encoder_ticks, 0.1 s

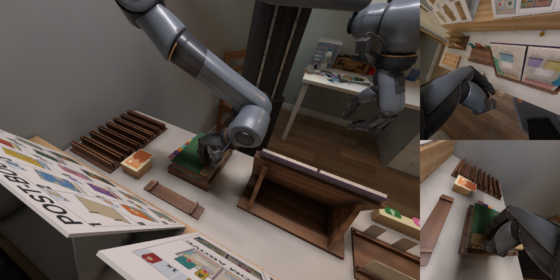R joints 23 53 -78 107 58 -92 -148, 270 -269 82, 0 0 -100, -84 -54 0, 14, tips 17 30 123, 25 60 124, 6 62 125, -13 41 60. L joints -1 26 -52 134 3 -113 76, 307 86 271, -44 -8 -90, -83 -34 44, 10, tips 17 -33 124, 25 -60 124, 6 -61 125, -14 -61 121. Torso joints 931. Base. Camera 677 -337 513, -76 12 -64, 9 99 8
2308,2656,1161,3263,2703,999,362,14,17,30,123,25,60,124,6,62,125,-13,41,60,2032,2349,1454,3573,2085,759,2911,10,17,-33,124,25,-60,124,6,-61,125,-14,-61,121,931,0,0,2048

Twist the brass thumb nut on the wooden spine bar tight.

2271,2670,1245,3243,2799,1041,460,0,18,41,121,25,58,124,6,55,122,-13,42,57,2033,2349,1453,3573,2084,759,2912,11,16,-33,124,24,-60,124,6,-60,124,-13,-61,121,931,0,0,2048
